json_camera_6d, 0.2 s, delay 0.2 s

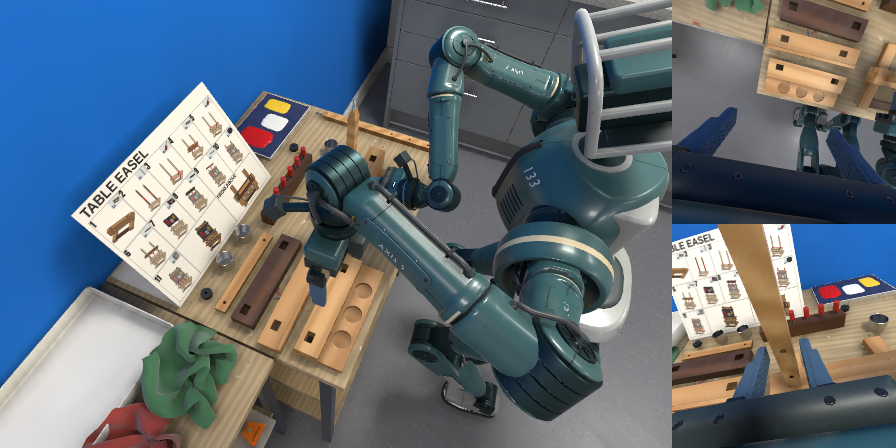R 37 -79 1004, -87 -11 48, 38 -76 53, 38. L -1 66 689, -2 57 82, 39 -75 53, 110. Base. Camera 921, 1 -57 -82
{"right": {"position": [0.037, -0.079, 1.004], "rotation": [-0.304, -0.646, -0.700, 0.381, -0.756, 0.532], "gripper": 0.038}, "left": {"position": [-0.001, 0.066, 0.689], "rotation": [-0.920, -0.329, 0.213, 0.391, -0.751, 0.532], "gripper": 0.110}, "base": [0.000, 0.000, 0.000]}

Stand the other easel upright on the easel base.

{"right": {"position": [0.062, -0.086, 1.000], "rotation": [-0.304, -0.646, -0.700, 0.382, -0.756, 0.532], "gripper": 0.038}, "left": {"position": [-0.001, 0.066, 0.689], "rotation": [-0.920, -0.329, 0.213, 0.391, -0.751, 0.532], "gripper": 0.110}, "base": [0.000, 0.000, 0.000]}
